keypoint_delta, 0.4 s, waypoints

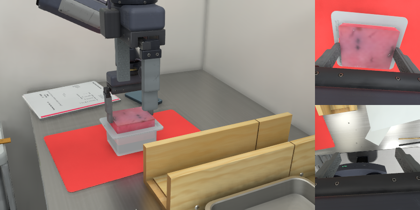R -31 189 491, 0 100 0, 37 0 -93, 110. L -69 411 859, 0 100 0, -91 0 -42, 105. Camera 1385, 0 41 91, 100 -1 0

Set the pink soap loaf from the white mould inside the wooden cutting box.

R500501500500499500500499500 L502427496509501505491501497
